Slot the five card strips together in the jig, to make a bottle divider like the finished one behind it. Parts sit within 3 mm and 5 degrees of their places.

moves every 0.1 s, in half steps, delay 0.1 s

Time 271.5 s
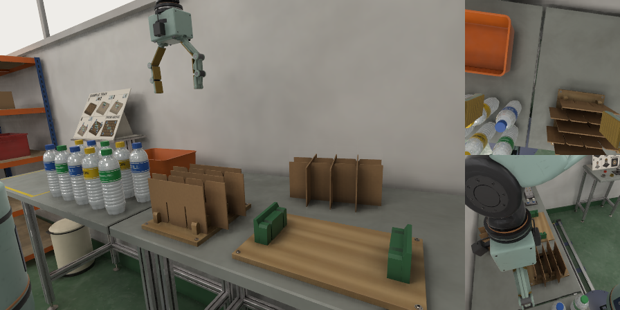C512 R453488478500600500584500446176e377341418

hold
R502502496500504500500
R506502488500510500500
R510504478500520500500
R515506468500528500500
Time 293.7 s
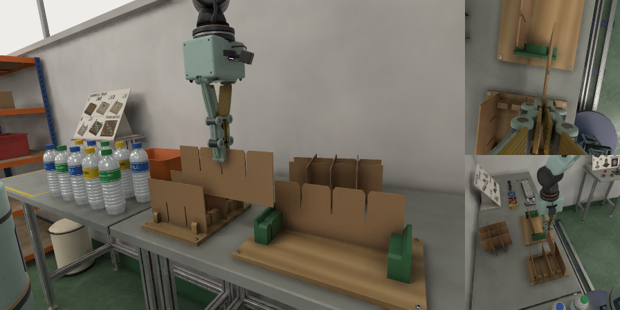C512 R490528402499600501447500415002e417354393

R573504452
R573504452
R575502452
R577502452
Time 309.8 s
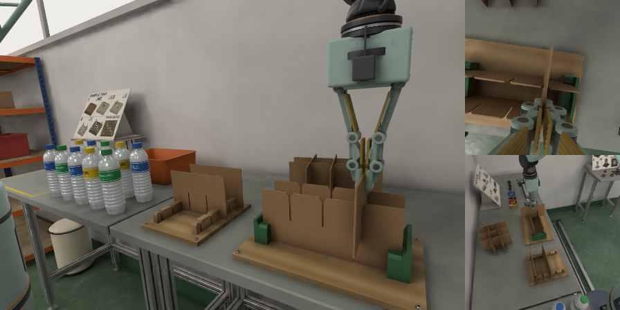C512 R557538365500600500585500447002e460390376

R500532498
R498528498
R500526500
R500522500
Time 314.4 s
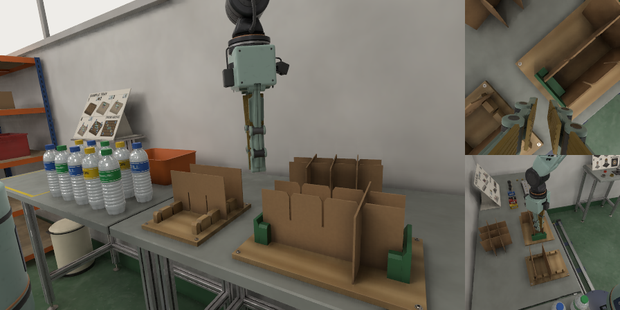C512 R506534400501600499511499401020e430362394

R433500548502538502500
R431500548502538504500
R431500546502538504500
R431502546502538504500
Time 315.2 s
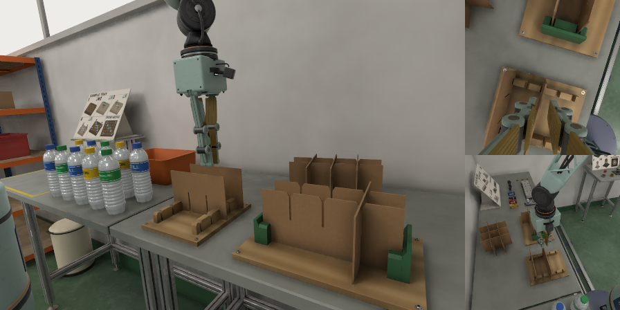C512 R477533422502600499456500410020e414353405

R455520533502508504500
R474530521
R486538512502500502497
R498538504
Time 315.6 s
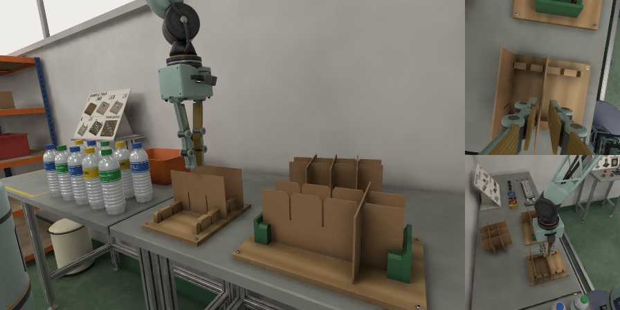C512 R467538429501600499447499415020e414354411

R500536502502500502496
R500534500
R500532500
R500526500
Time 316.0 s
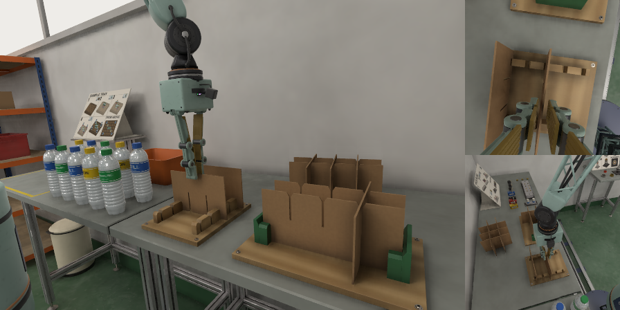C512 R467545430500600499447499415016e419357412

R500518500
R498508500
hold
hold
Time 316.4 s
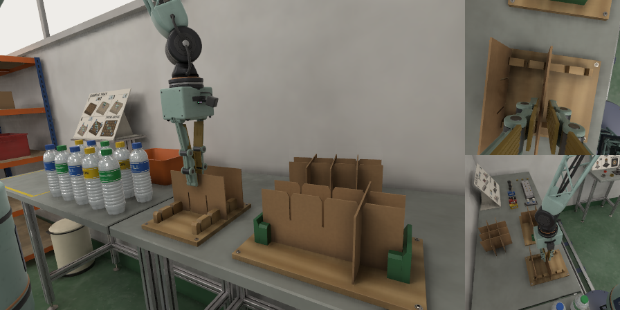C512 R467549430500600500447500415016e422359413

hold
R502500500500500500484
hold
R500500500
hold
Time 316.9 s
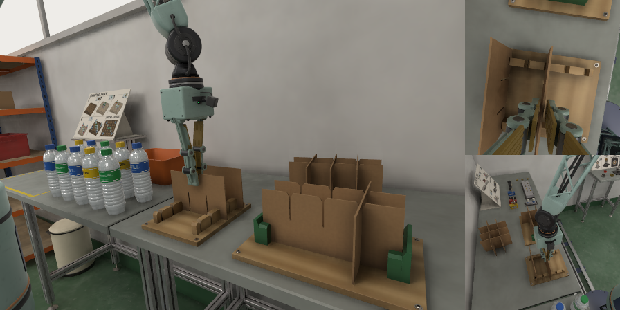C512 R467549430500600500447500415002e422359413

hold
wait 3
R500490500
R500476502
R500458502
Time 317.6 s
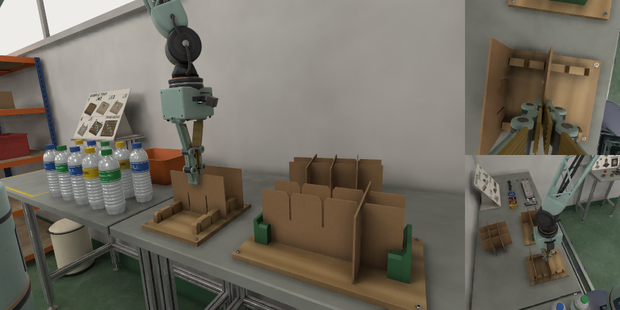C512 R467548430500600500447500415002e420358412

R502448500
R502444498
R502440498
R508432492
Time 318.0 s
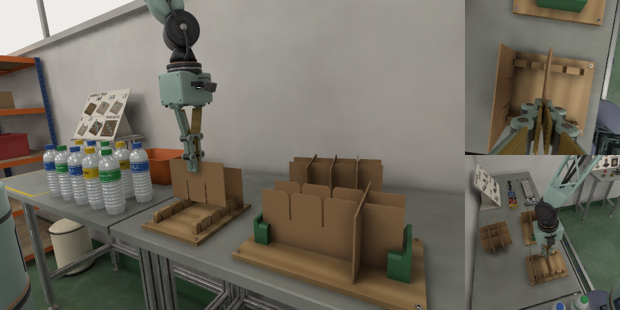C512 R467538430501600500447500415002e413354410

R518424486
R528424481
R537432477
R545440473
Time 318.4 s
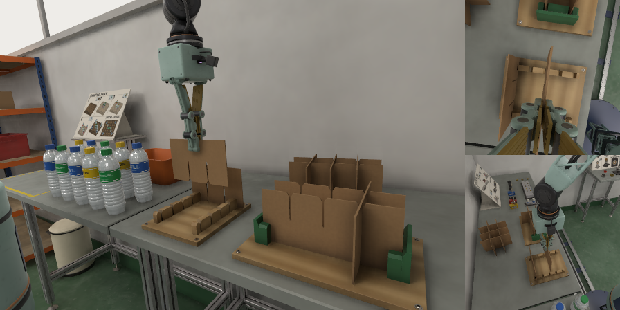C512 R470523427500600500447500415002e403348405

R549450469500498500500
R551470467498486500500
R549490465498472500500
R551502465498464498500
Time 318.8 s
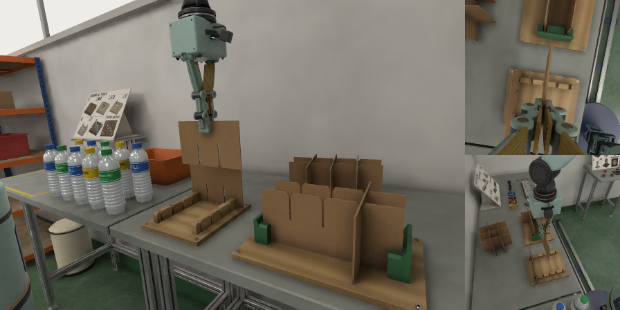C512 R479512421500600501450500413002e402347400

R549502463498464498500
R547500465498464498500
R547502465498464498500
R547504465498464498500
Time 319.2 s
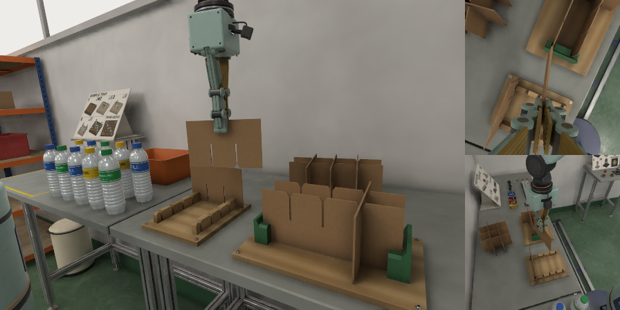C512 R490512413499600500474500403002e408350398

R547500465500466498500
R547500465500466498500
R547500465500464498500
R547500467498464498500
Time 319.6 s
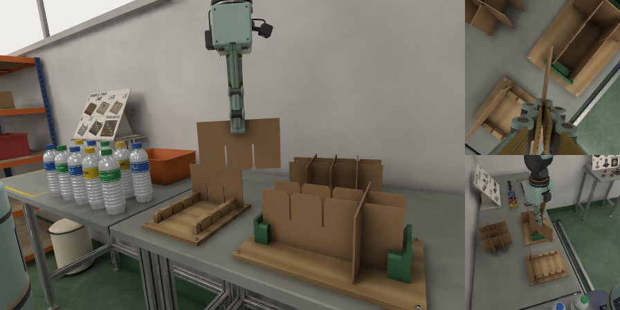C512 R500512405499600501500501400002e415353395

R547500465498466498500
R549500465498466498500
R549500465500464496500
R549500467500464496500
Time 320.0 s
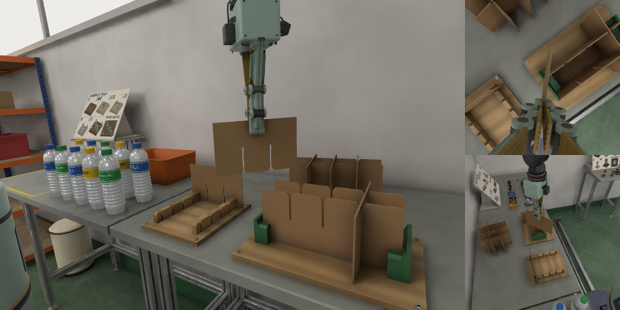C512 R510512397499600500526501403002e422357392

R549500467498466498500
R547498467498466498500
R547500467498464498500
R547502465500464498500
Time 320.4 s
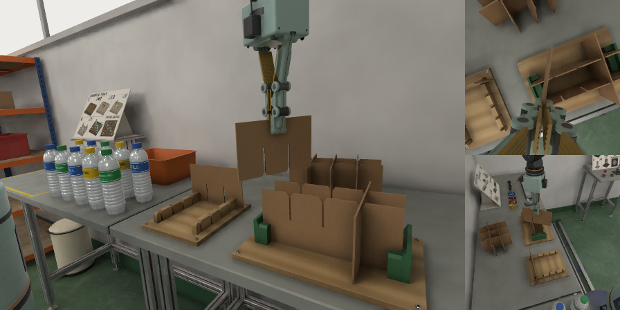C512 R521512390499600500550501413002e428361388

R547502463500466498500
R547502461500466498500
R547498465498464496500
R547500465498464496500
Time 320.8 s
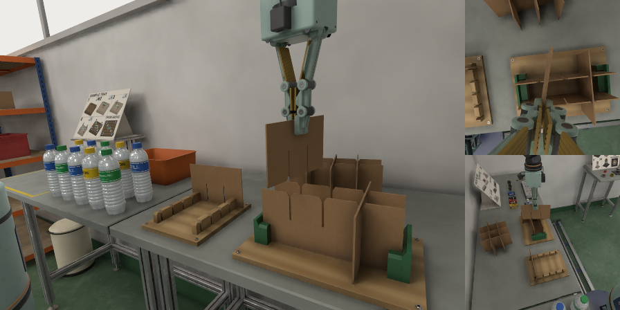C512 R532512382499600501571502429002e435366385

R545504465498468498500
R537510473500480498500
R528518483
R514520490
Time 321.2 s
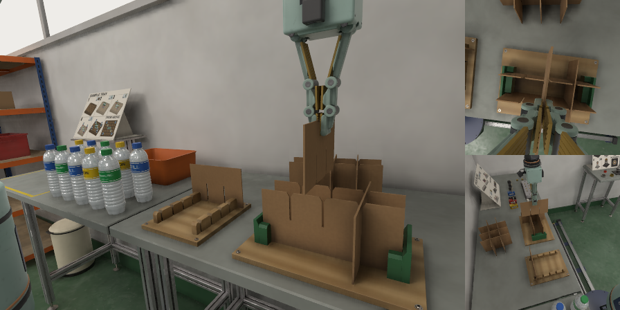C512 R542513375499600501585501447002e441371381

R506520496
hold
R500504500
hold
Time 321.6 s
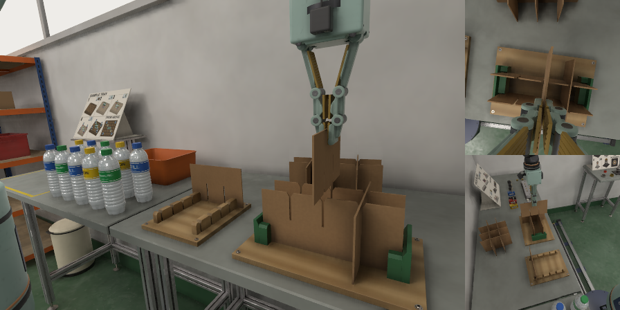C512 R544517373500600500585500447002e444373381

hold
R500506500
R500510500
R500514500
